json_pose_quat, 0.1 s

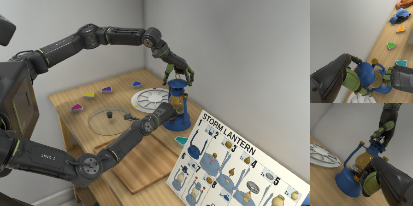R 619 215 68, 46 52 -72, 48 53 70, 0, tips 21 44 81, 17 49 125, 6 44 74, -10 40 66, -22 38 60. L 653 254 210, 0 0 -100, -100 8 0, 94, tips 15 8 124, 23 -100 126, 7 -102 126, -10 -40 66, -21 -39 60. Base. Camera 483 -962 870, 5 85 -53, 100 -7 -2
{"right": {"position": [0.619, 0.215, 0.068], "rotation": [0.133, 0.330, 0.865, 0.353], "gripper": 0.000, "thumb": [0.021, 0.044, 0.081], "index": [0.017, 0.049, 0.125], "middle": [0.006, 0.044, 0.074], "ring": [-0.010, 0.040, 0.066], "little": [-0.022, 0.038, 0.060]}, "left": {"position": [0.653, 0.254, 0.210], "rotation": [0.000, 0.677, -0.736, 0.000], "gripper": 0.094, "thumb": [0.015, 0.008, 0.124], "index": [0.023, -0.100, 0.126], "middle": [0.007, -0.102, 0.126], "ring": [-0.010, -0.040, 0.066], "little": [-0.021, -0.039, 0.060]}, "base": [0.000, 0.000, 0.000]}

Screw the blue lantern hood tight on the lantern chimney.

{"right": {"position": [0.621, 0.212, 0.050], "rotation": [0.131, 0.335, 0.868, 0.341], "index": [0.020, 0.034, 0.118], "ring": [-0.010, 0.040, 0.067], "little": [-0.022, 0.039, 0.060]}, "left": {"position": [0.655, 0.254, 0.210], "rotation": [0.001, 0.816, -0.579, -0.001], "gripper": 0.093, "thumb": [0.015, 0.009, 0.124], "index": [0.023, -0.102, 0.125]}}
